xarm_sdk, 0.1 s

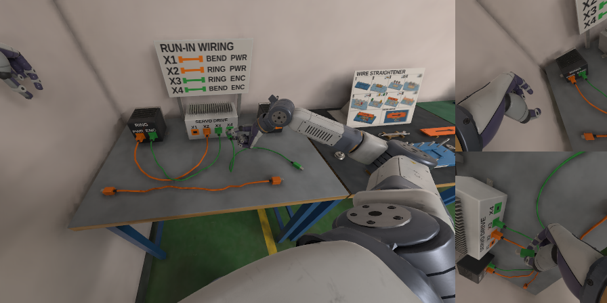R 550 -259 140, 60 76 -25, -2 -30 -95, 6, tips 13 31 124, 16 58 126, 7 46 63, -11 43 56, -22 42 51. L 718 263 366, 0 0 -100, -99 14 0, 23, tips 15 -21 125, 15 -73 126, 6 -44 74, -10 -40 66, -21 -39 59. Base. Head -26 46. Camera 123 -35 541, 63 -30 -72, -43 -90 0
right.set_servo_cartesian([550.1, -258.8, 139.7, -104.7, -9.1, -35.8])
right.set_gripper_position(53)
right.move_thumb(12.5, 30.7, 124.4)
right.move_index(15.8, 57.5, 125.8)
right.move_middle(6.9, 45.7, 62.6)
right.move_ring(-10.5, 43.4, 55.6)
right.move_little(-22.4, 41.9, 50.7)
left.set_servo_cartesian([717.8, 263.4, 365.8, -179.9, 0.1, -98.1])
left.set_gripper_position(202)
left.move_thumb(15.0, -20.6, 125.0)
left.move_index(15.2, -73.3, 125.6)
left.move_middle(6.3, -43.6, 74.1)
left.move_ring(-9.8, -40.3, 65.9)
left.move_little(-21.0, -39.5, 59.3)
base.move(0.0, 0.0, 0.0)
head.move(-25.8, 45.8)

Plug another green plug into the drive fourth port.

right.set_servo_cartesian([559.6, -269.0, 125.7, -100.9, -3.1, -41.2])
right.set_gripper_position(0)
right.move_thumb(15.4, 51.4, 117.5)
right.move_index(18.8, 38.4, 117.9)
right.move_middle(6.9, 45.7, 62.7)
right.move_ring(-10.6, 43.6, 55.3)
right.move_little(-22.0, 41.9, 51.0)
left.set_servo_cartesian([717.9, 263.4, 365.7, -180.0, 0.1, -98.1])
left.move_thumb(14.9, -20.7, 125.0)
left.move_index(15.2, -72.9, 125.6)
left.move_middle(6.4, -43.8, 73.4)
left.move_little(-20.8, -39.5, 59.4)
base.move(-0.1, -0.1, 0.0)
